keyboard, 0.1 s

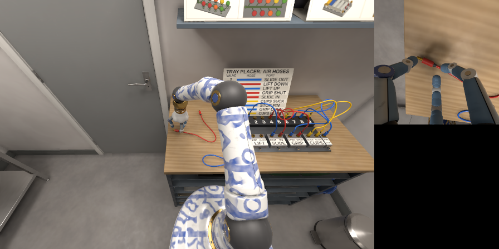R -40 696 558, -3 100 1, 95 4 -31, 39, tips 0 -49 147, 15 9 147, -15 8 147. Base. Head 0 50. Camera 736, 0 77 64, 100 0 0

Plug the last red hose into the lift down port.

> x1
